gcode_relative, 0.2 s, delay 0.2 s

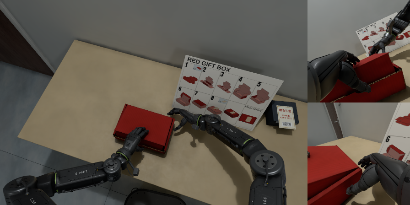R 544 18 61, -37 64 -67, 86 50 0, 72, tips 13 -3 105, 18 81 106, 3 82 105, -11 82 103, -23 82 89. L 415 129 111, 40 -38 -84, -90 2 -44, 72, tips 12 3 105, 18 -81 106, 3 -83 105, -11 -82 102, -23 -82 89. Base. Camera 220 43 1027, 38 8 -92, 21 -98 0

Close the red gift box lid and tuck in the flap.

T2 G91 G1 X-1.3 Y0.1 Z0.2 A0.0 B2.4 C0.1 S72.1
T2 M100 (ring) 0.0 1.1 -0.4
